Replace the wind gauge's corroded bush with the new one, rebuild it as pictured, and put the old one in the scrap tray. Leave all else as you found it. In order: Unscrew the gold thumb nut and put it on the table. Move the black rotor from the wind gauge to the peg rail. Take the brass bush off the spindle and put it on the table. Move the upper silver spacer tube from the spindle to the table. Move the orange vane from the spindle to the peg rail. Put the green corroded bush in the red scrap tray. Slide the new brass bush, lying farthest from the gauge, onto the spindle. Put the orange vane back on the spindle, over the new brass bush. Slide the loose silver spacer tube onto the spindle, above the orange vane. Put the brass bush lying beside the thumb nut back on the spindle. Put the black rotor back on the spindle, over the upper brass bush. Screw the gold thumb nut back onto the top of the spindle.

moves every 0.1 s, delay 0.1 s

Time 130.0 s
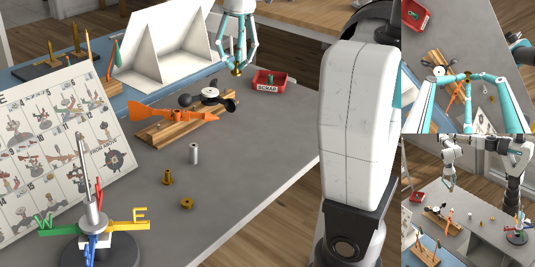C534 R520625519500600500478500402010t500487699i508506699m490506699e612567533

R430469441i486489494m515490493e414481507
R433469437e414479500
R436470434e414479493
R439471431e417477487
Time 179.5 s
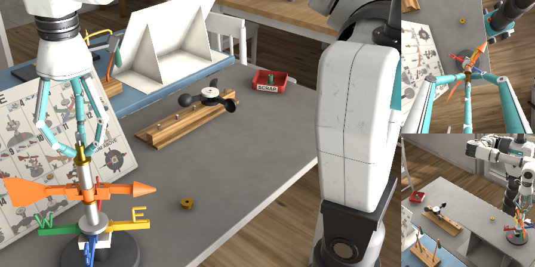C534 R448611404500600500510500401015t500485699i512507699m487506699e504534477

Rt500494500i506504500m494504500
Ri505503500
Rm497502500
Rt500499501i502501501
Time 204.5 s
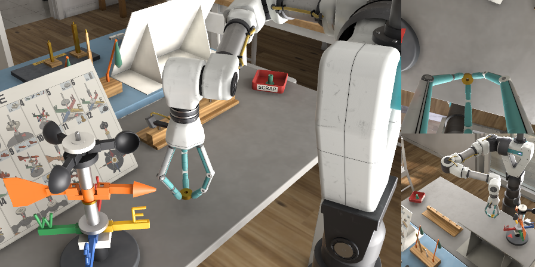C534 R491670444500600500582500558023t500481698i515509698m485509698e536582522

hold
hold
hold
R500485499m513491495
R499469499500498500500
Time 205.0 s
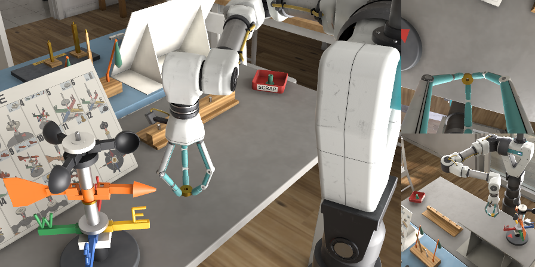C534 R491668444500600500582500558023t500481698i515509698m485509698e536580522

R498447498500497500500
R497430497500496500500
R495417494500495500500
R494410492500494500500
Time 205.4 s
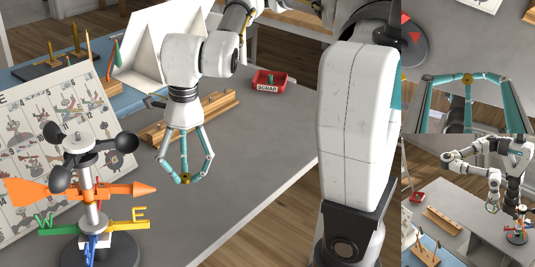C534 R491659444500600500581500559023t500481698i515509698m484509698e536573523

R491408488500493500500e495442490
R488407485500492499500e492443486
R483409481500492499500e487445480
R477411476500492499500e483450475
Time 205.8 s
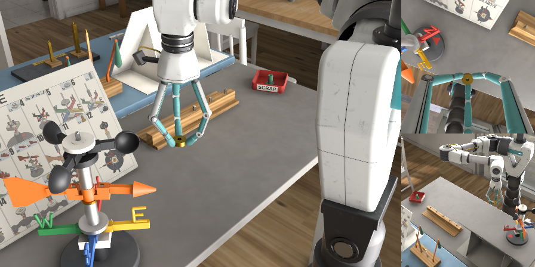C534 R488629442499600500576501565023t500481698i514509698m484509698e535555520

R470416470500492500500i487491495m513491495e476453467
R463423463500492500500e469458459
R454435455500492500500e461465450
R447449448500492500500e455475443
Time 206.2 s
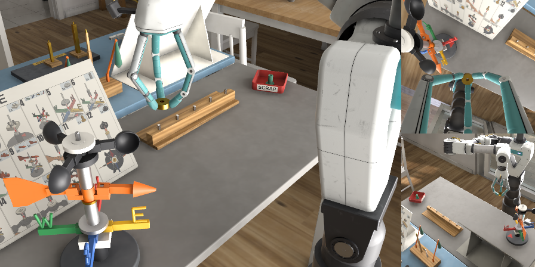C534 R479603434500600500570500571023t500481698i514509698m484509698e528540511

R440468442500493500500e451484436
R437486441500493500500e451495434
R442503445500494500500e457504440
R451514453
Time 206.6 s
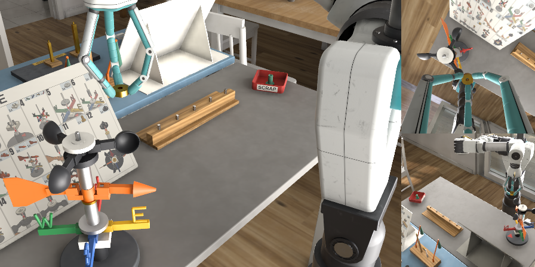C534 R462590418501600500564500577023t500481698i514509698m484509698e513533492

R465519466500497501500
R477518478i488490495
R488514488
R494511494
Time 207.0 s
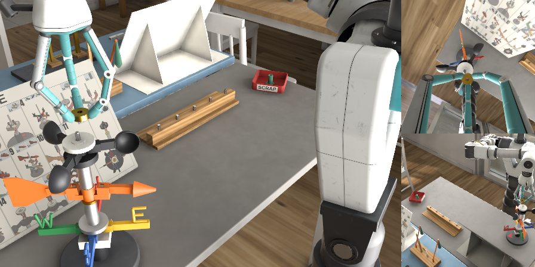C534 R449595405501600500561499579023t500481698i515508698m484509698e504536478

R498507497
R500504498500500501500
hold
hold
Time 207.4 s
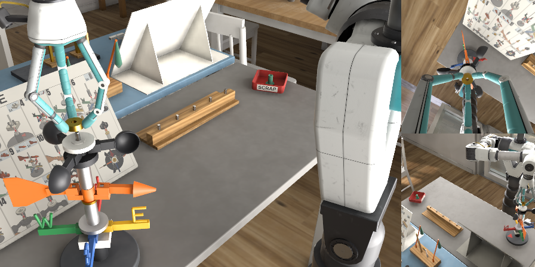C534 R448598404500600500561500579023t500480698i515508698m485509698e503538477

hold
R501500499
R501502499
R501503499
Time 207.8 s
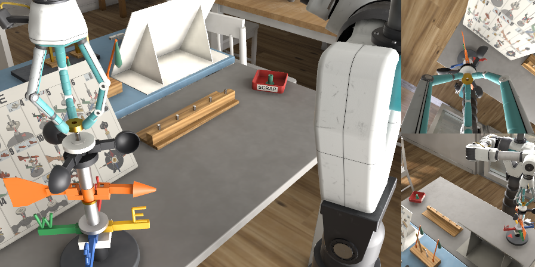C534 R448598404500600500561500579023t500480698i515508698m485509698e503538477

R501504499
R501504499
R501504499
R500503499
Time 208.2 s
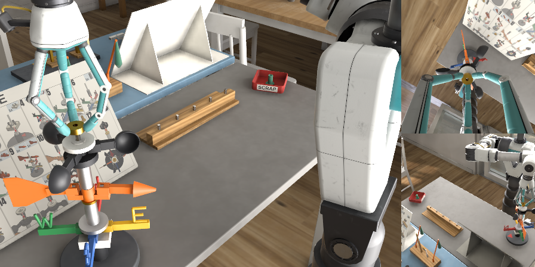C534 R448600404500600500561500579023t500480698i515508698m485509698e503539477

hold
R500500498m512490495
hold
hold
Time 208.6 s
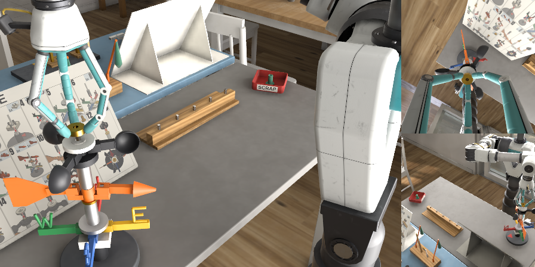C534 R448601404500600500561500579023t500480698i515508698m484508698e503540478

hold
R500501498
R500503499
R500504499
R500504499500502500500
R501503498500513500500e501495499
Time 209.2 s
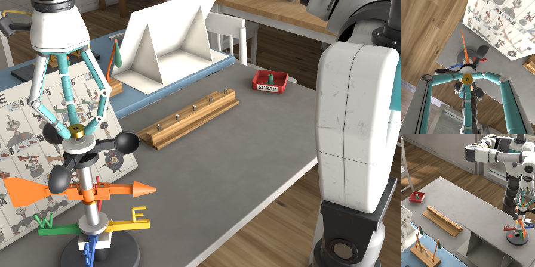C534 R448601404500600500561500579023t500480698i515508698m484508698e502540478

R501502498500528500500
R501500498501548500500
R501499498500565500500e506483498
R501500498500577500500e506478494
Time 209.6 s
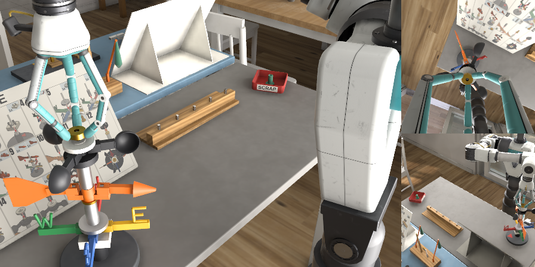C534 R448602404500600500572500569023t500480698i515508698m485509698e503538478

R501499498500582500500
R501500497500584500500e508475492
R500499497500585500500e510473491
R500499498500585500500
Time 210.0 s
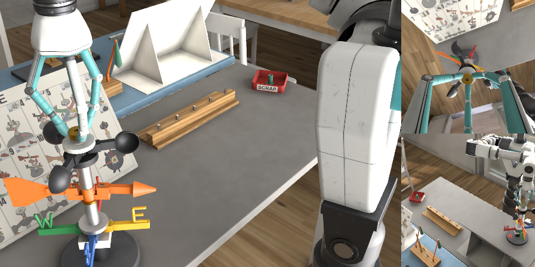C534 R449602404500600500599500487023t500480698i515508698m485509698e505531476

R500499498500585500500e511471487
R500499498500585500500
R500499497500585500500e512470482
R499500498500586500500e512470480
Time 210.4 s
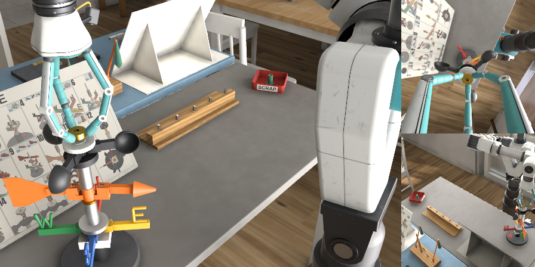C534 R448602404500600500562500421023t500480698i515508698m485509698e509522472

R499500498500585500500
R499499498500585500500m511489495e513471476
R499499498500585500500e514471473
R499499499500585500500e515471469
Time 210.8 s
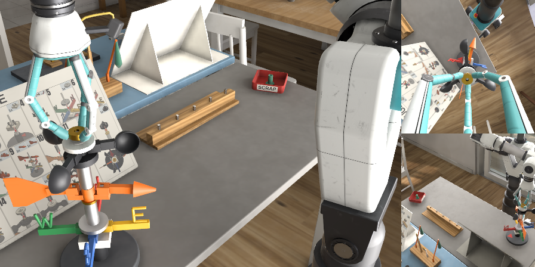C534 R448602403500600500466500406023t500480698i515507698m485508698e513513466

R499499499500585500500e513477474
R500499500500585500500e510484480
R500499500500585500500e505491488
R500499500500586501500e503496495
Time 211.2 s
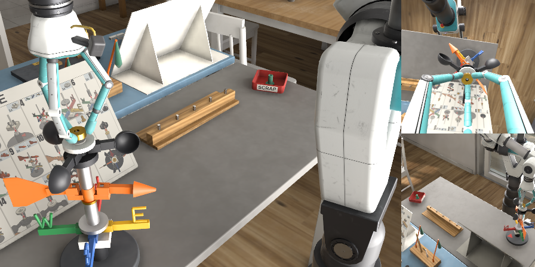C534 R448602403500600500405500467023t500480698i515507698m484508698e517505458

R500499500500585501500e500499499
R501499500500585500500e500501501
R501499500499585500500e499501502
R501499499500585500500e499501501
